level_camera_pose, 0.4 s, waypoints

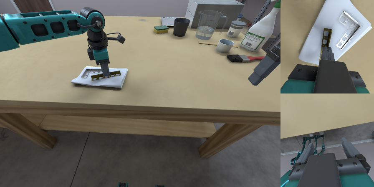R 355 208 234, 0 100 0, 100 0 -5, 94. L -152 334 424, 0 100 0, -29 0 96, 2. Camera 358, 0 75 67, 100 0 0
R589552309500600500600500495094 L462583356500600500471500596002

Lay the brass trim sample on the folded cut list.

L462585356500600500471500596018
